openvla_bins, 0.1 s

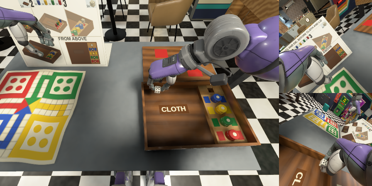R 65 -18 393, -1 49 87, -99 -13 7, 7, tips 15 31 123, 16 61 125, 7 45 62, -10 42 56. L -327 -157 374, 0 50 87, -18 85 -49, 39, tips 15 -20 124, 21 -74 125, 4 -74 125, -12 -75 122. Base. Head 0 60. Camera 428, 0 -50 -87

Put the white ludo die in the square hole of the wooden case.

147 126 130 128 127 124 0 128 128 128 128 128 128 128 128 128 128 128 128 128 128 128 128 128 128 106 128 128 128 128 128 128 128 128 128 128 128 128 128 128 128 128 128
